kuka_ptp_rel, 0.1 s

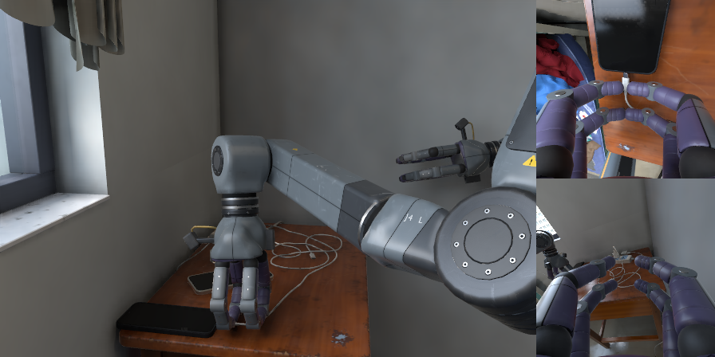R joints -10 54 -31 129 57 -7 85, 564 -48 925, 62 76 -18, 71 -65 -27, 29, tips 22 -25 176, 22 24 176, -22 24 176, -22 -24 176. L joints -8 33 1 107 29 -110 143, 438 474 748, -20 10 -97, 69 -69 -21, 3, tips 22 10 155, 22 -12 157, -22 -8 155, -22 8 155. Torso joints 663. Camera -128 812 1132, 81 -55 -21, -56 -83 0

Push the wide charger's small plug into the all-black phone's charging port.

R: PTP_REL {A1 -0.07, A2 -0.05, A3 0.05, A4 0.04, A5 -0.08, A6 -0.04, A7 0.00}
R: GRIP(29.9)
L: PTP_REL {A1 0.14, A2 0.02, A3 -0.07, A4 -0.08, A5 0.02, A6 -0.20, A7 -0.01}
L: GRIP(0.0)
